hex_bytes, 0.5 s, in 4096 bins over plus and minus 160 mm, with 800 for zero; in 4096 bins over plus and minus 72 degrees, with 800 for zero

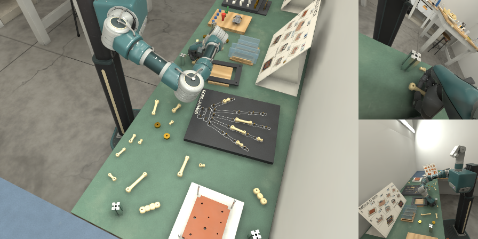R 78 880 1027, 1 100 0, -74 1 67, 0, tips 17 35 106, 19 55 108, 7 44 68, -10 41 61, -22 40 55. Base. Camera 877, -1 80 60, 100 1 0

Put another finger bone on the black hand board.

80480E6A9800800800FF080C8137FB800800800800800800800800800800800800800800800
